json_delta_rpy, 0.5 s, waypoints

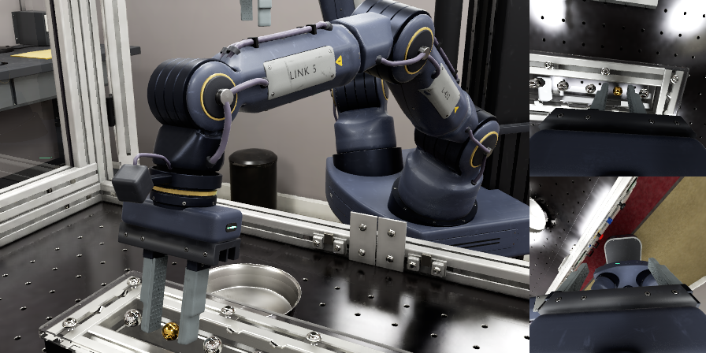R 375 44 349, 0 0 -100, 0 -100 0, 110. L 601 569 103, 19 20 -96, 72 -69 0, 34. Camera 642 1082 432, -25 -91 -33, -96 27 -1

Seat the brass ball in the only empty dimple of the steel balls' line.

{"right": {"position": {"x": -0.2, "y": 0.0, "z": 0.0}, "rotation": {"roll": 0.1, "pitch": -0.1, "yaw": 0.0}}, "left": {"position": {"x": -16.2, "y": -17.0, "z": 58.7}, "rotation": {"roll": 0.1, "pitch": 0.0, "yaw": 0.0}, "grip": 0.65}}
